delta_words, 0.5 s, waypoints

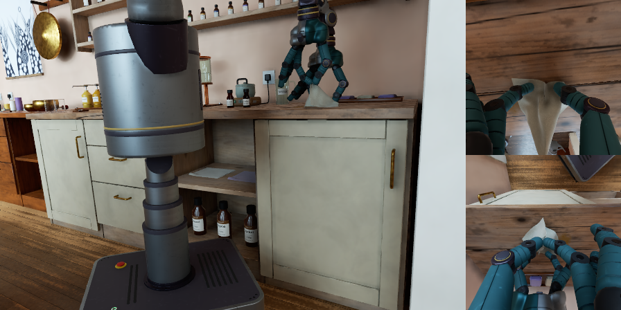R 335 -31 1388, 10 98 16, -86 0 51, 0, tips 0 -16 233, 37 124 232, 0 10 234, -37 139 227. L 428 64 1512, 1 100 0, 81 -1 -59, 48, tips 0 41 232, 37 -165 206, 0 -36 234, -37 -162 209. Camera 992, -1 20 98, 100 5 0

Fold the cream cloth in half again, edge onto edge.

R near 1 tipaway 0 open 1t500531484i500500500m500457476r500504498 L left 5 down 3 away 4 tipaway 0 close 9t500494498i500504503m500510497r500502501
